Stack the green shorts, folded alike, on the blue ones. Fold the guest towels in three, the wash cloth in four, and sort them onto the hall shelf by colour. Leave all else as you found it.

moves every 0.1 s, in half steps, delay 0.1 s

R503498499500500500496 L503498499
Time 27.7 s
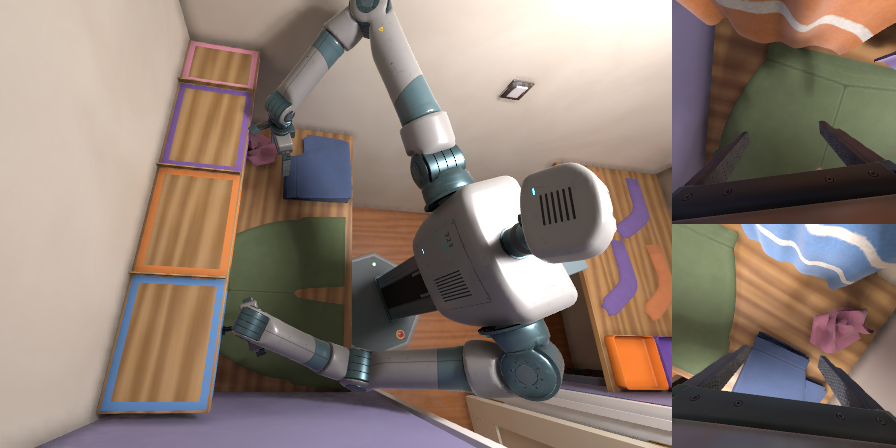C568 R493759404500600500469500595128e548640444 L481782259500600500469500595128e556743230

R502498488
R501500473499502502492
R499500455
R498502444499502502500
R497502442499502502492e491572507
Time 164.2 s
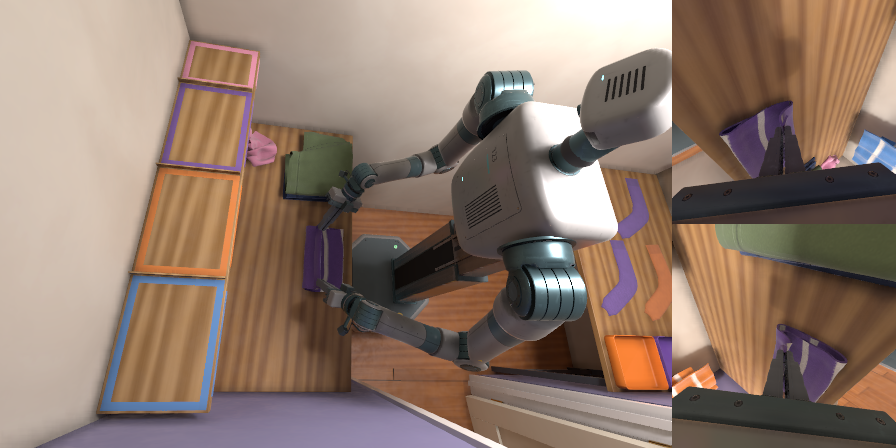C568 R535790350454576454586551498004e644745410 L534790299456576548414448502004e643742241

R541524498502500520500e569482503 L540524499500500519500
R539526499502500520500 L539526499500500517500
R532524499501500515500 L532524499501500515500
R523520500500500511500 L524518498500498513500
R513512500500500506500 L513510498
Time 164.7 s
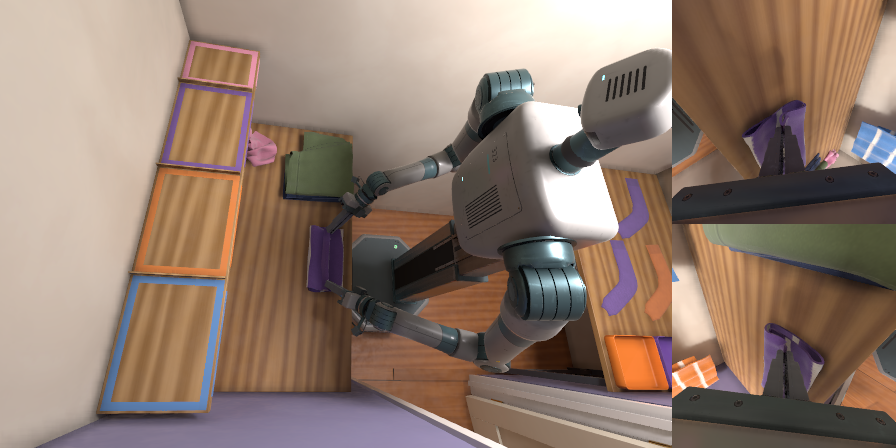C568 R542795349444570455579562499004e658741411 L541795299447570548421438503004e657738240

hold
hold
L500500500
hold
hold
hold
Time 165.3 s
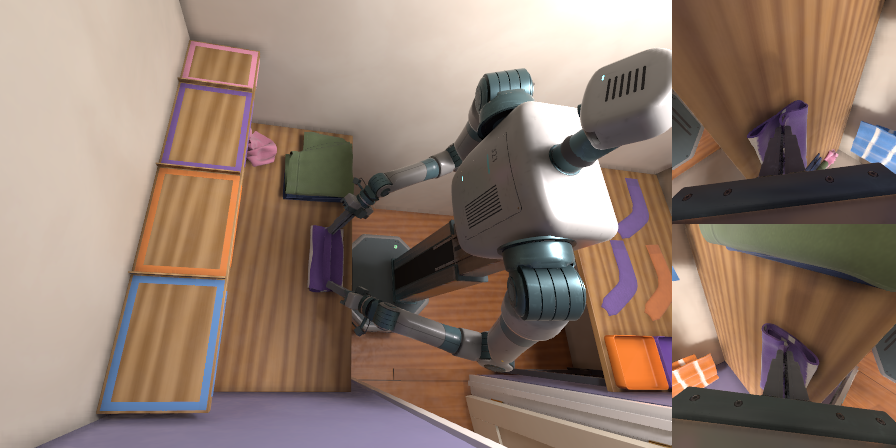C568 R544796349443568454577564499004e661740412 L543797298444568547423436502004e660737240

L500500500
R499500502
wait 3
R503498499499500496515 L502498501500500494515
R503498499500500487513 L504498501500502487513
R503496497499500478500 L505496504502502477500
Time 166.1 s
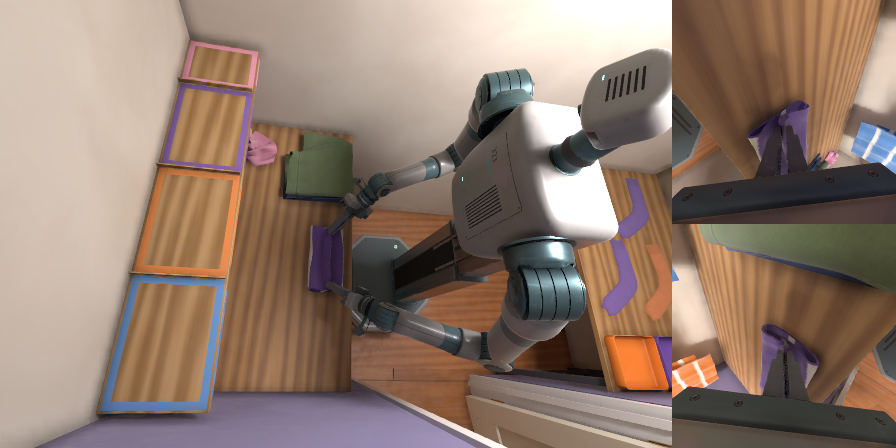C568 R544797349443569454577563499007e660741412 L543797298445569547423437502019e659738240

R505496498498500470509 L506496502500500470510
R505496498497500465500 L506494502500500464500e446516498
R504496499498500463515 L508494503498500463514
R504498499498500463500 L506496502498500463500
R504498499501500462515 L506498502500500464515
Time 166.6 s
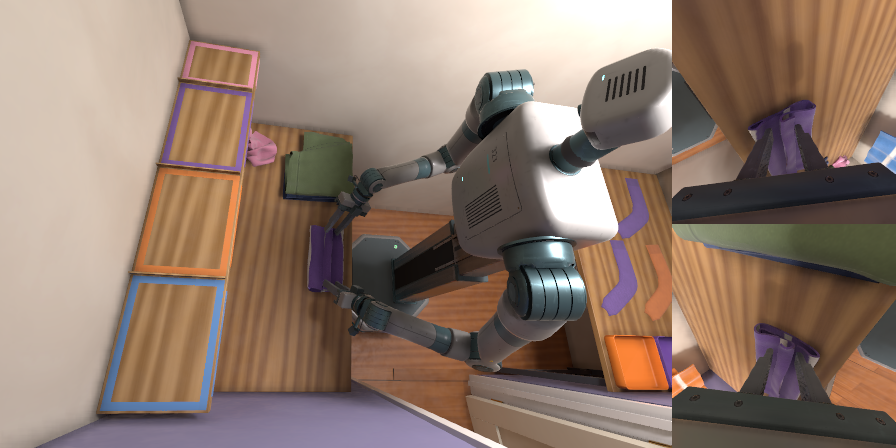C568 R545796349460579454590545498042e651743410 L544796299462579548410456502042e650740240

R504498499501500462500 L502498501501500462500
R500498500500500464515 L500496500499502461515
R497498501498500463500 L496496501498502463500
R496498501498500463508 L496496501497500465508
R496496499498500470500 L496496501500500470500
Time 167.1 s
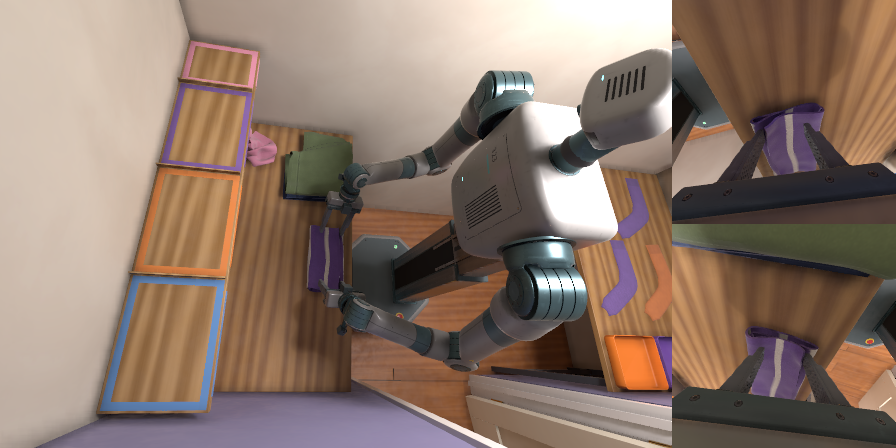C568 R545796349484587453598517497072e636746408 L544796299486587547401483503072e634743241

R498496499500500477500 L497498501500500477500
R500502500 L500502500
R502506501 L502506501500500494500
R504510501501498498500 L504510501
R502508501 L502510501
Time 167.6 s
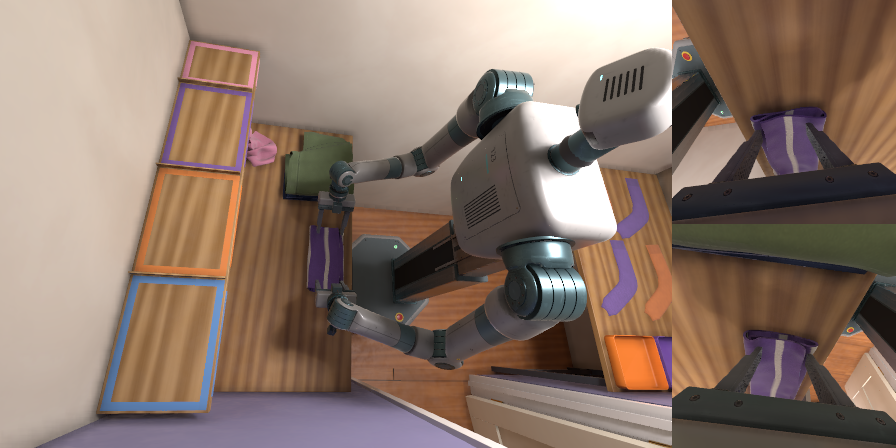C568 R544797348498588453600501497080e626747406 L543796299501588547400499502080e624744242

R500510500 L502512501
R502510501500500500494 L502510501500500500493
R511508500 L511508500
R521502501500500500496 L521502501499500502490
R528500499 L530500500
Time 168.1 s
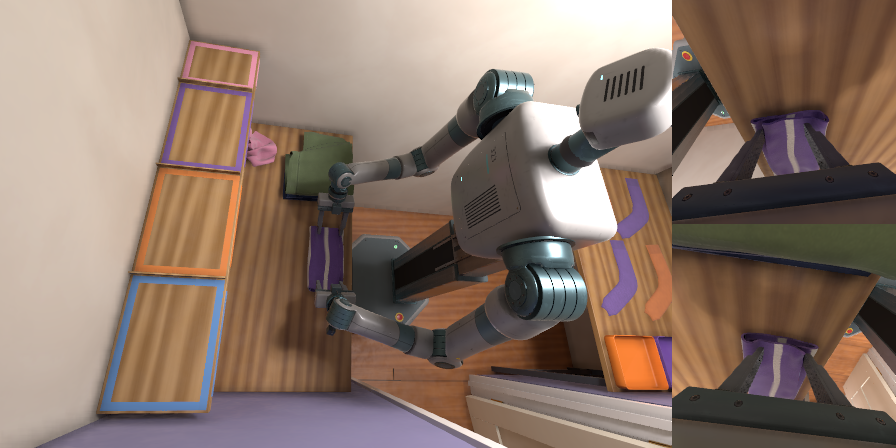C568 R544799348499588453600500498074e626747406 L544799299501588547400500502073e624744243

R530498500500500500496 L532498499500500500497
R530498500 L530498498
R530498500500500500495 L530500500500500500496
R530500498 L530500500
R530500498500500500496 L530498500500500500495
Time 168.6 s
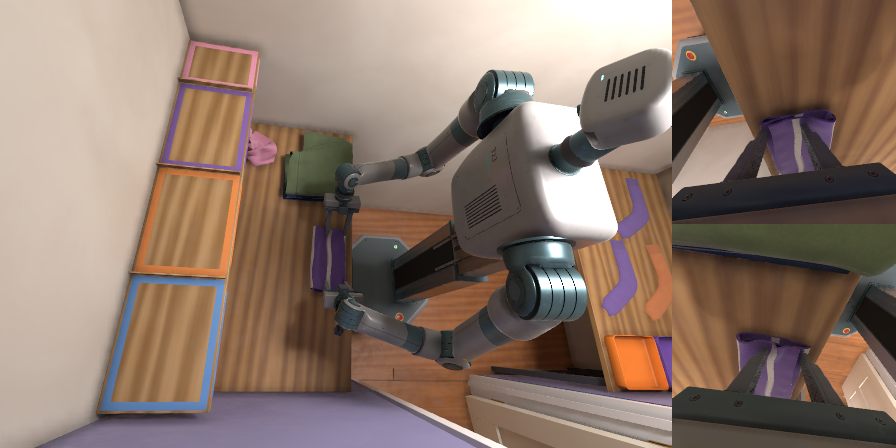C568 R550799349499588453600500498061e632747407 L550799299501588547400500502062e630744242

R530498500 L530498498
R530500500500500500496 L530498500500500500496
R529498502 L530500500
R530500500500500500495e526496511 L532500501500500500496
R532498501 L530498500
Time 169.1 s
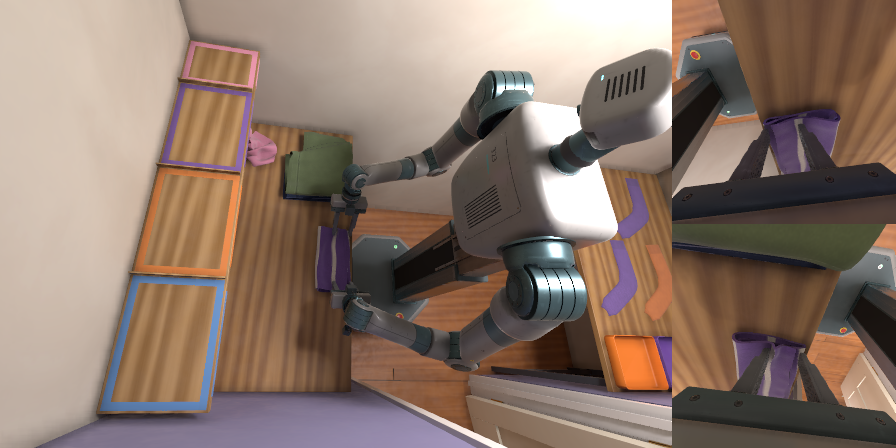C568 R557799348499588453600500498053e638746407 L556799299501588547400499502053e637743241

R530498500 L530498500
R521498501 L520498498
hold
hold
R500500500500500500505 L502500501500500500504
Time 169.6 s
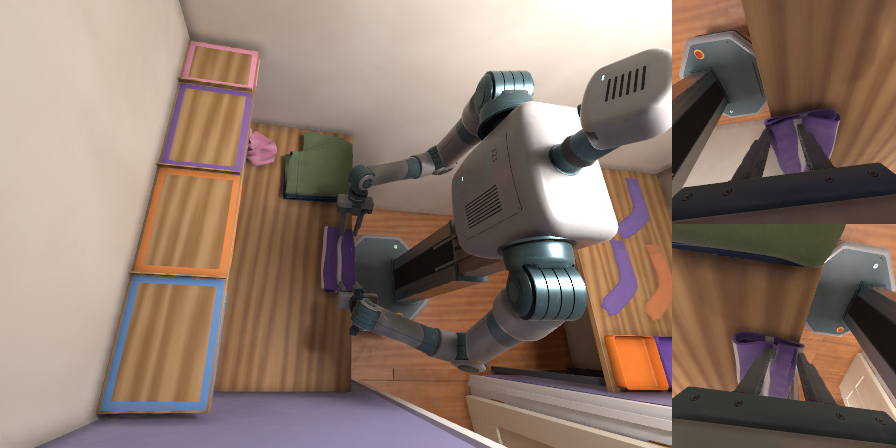C568 R562799348499588453600500498048e642745409 L561799299500588547400499502049e641742240

hold
hold
R503498499500500500495 L502498501500500500496
L502498501
R502498501
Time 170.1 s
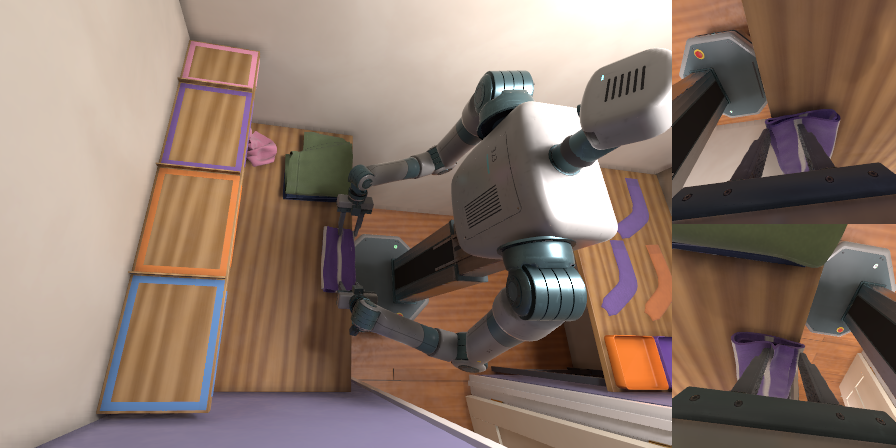C568 R562799348499588453600500498052e642745409 L562799299501588547400499502049e641742240

hold
hold
hold
L502498501500500500504
R504500499499500502505
hold
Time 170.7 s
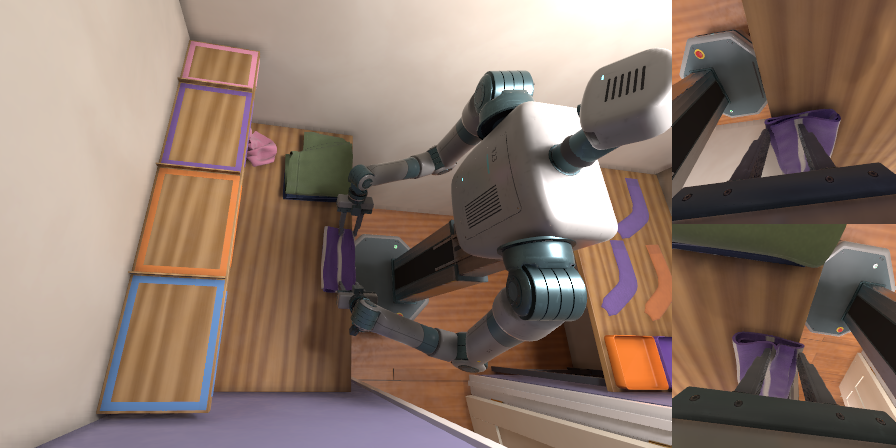C568 R562799348499588453600500498050e642745409 L562799299501588547400500502053e641742240

R504498501500500500495 L502500501500500500496
R502498501
hold
hold
hold
hold
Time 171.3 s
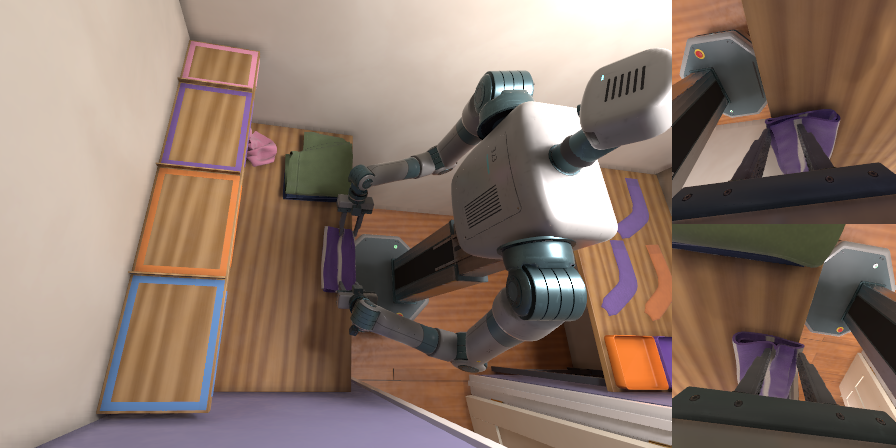C568 R562799348499588453600500498048e642745409 L561799299501588547400500502049e641742240

R504496499499500502505 L504496501499500502505
R508494496501500503504 L506494502501500503503
R512492496502500505500 L509492505502500505500e514494490
R515492495504500508500 L511492504504500508500e519492490
R515494495504500508500 L511494504504500508500
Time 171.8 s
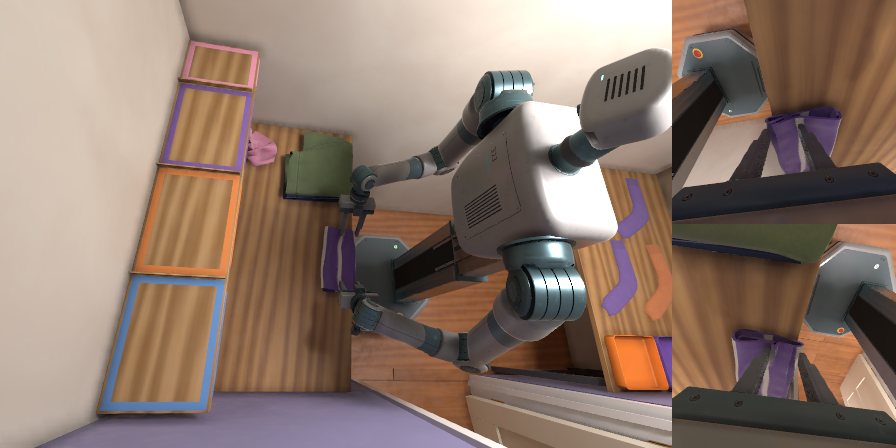C568 R563798348497589454600502498052e644745409 L562798299499588548400498502052e643742240

R513496492504500508500 L513496507504500508503
R512500491506500508500 L510498508505500510500
R512502491506500508503 L510500508505502510500
R510506491507502509500 L511504506507502509500
R510508491507502509500 L509506505507500509500
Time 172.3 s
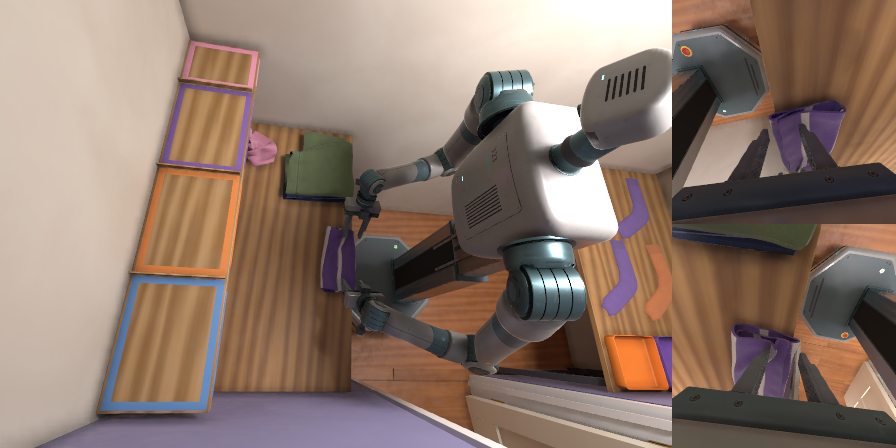C568 R566798346491590457600509498056e649744408 L565798301493586551400491503055e648740238

R509510493506500508500 L509508505506500508500
R506508496504500508500 L507506505504500506500
hold
L502500501501500503500
R501500498
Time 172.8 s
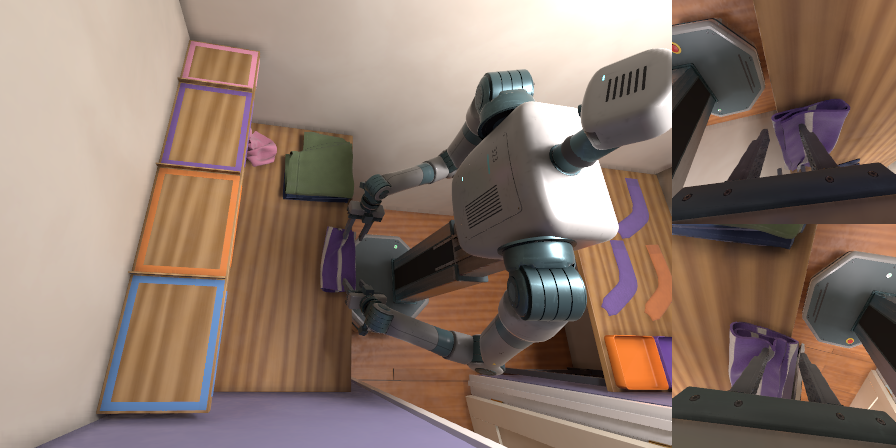C568 R567800345486591461599514498056e653744406 L566800301490583554401486503055e653739238

hold
hold
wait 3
R502500501 L501500503
R502502501 L501502503
R501506503 L499504502
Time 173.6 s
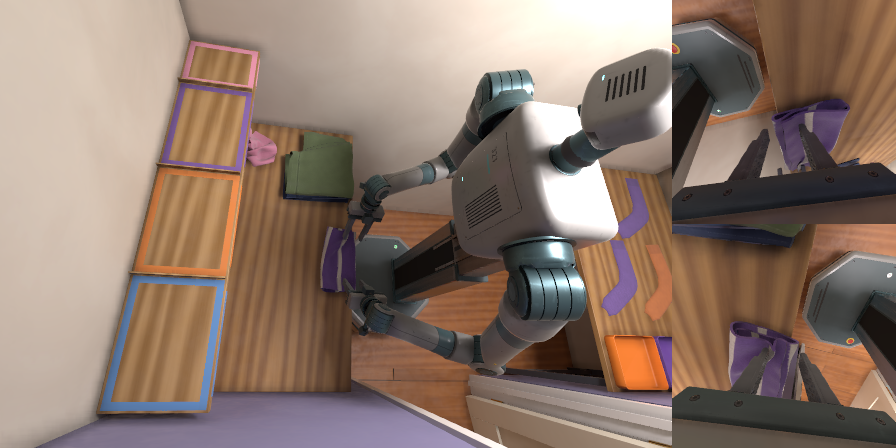C568 R567800344486591461599514498056e653744406 L566800301489583554401485503055e653739238

L500506500
R499506502 L500506500
hold
R500504500 L502504501
R500504500500500500493 L499504502500500500493
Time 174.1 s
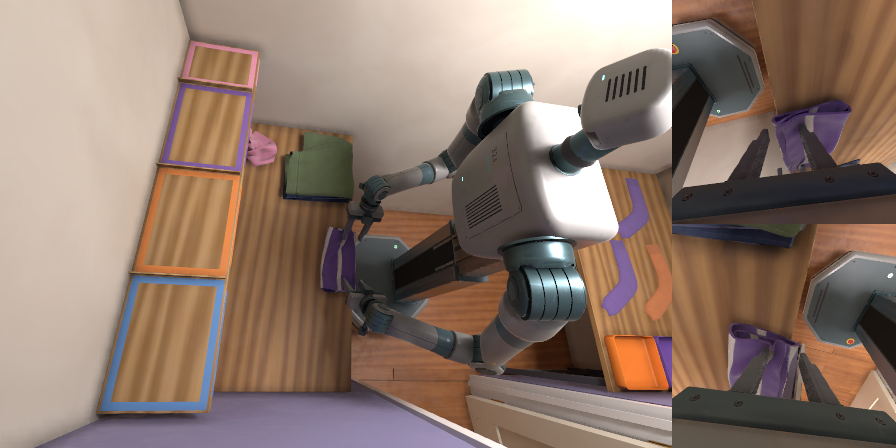C568 R566801345486591461599514498056e653744406 L566801301489583554401485503055e653739238

R497502501 L496504501
R491500501501500498486 L491500501500500500485
R489500500 L489500500
R489500500501500498490 L489500500501500498490
R489502502500500500490 L489500500500500500490
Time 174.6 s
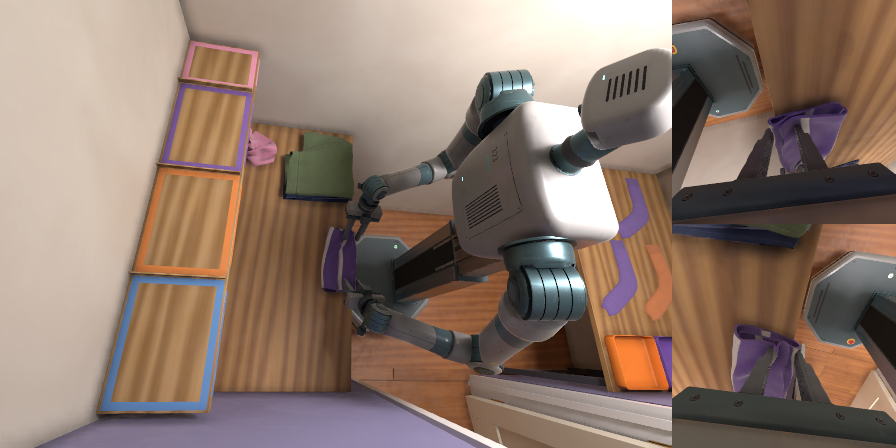C568 R565801345486591461599514498040e652744405 L564801302489583555401485502040e652739238

R490502503500500500490 L489500500498500499490
R489502502502500501490 L489502500498500499490
R490502503502500501490 L489502500498500499492
R489502502 L489502500
R489502502500500500492 L489500500500500500492
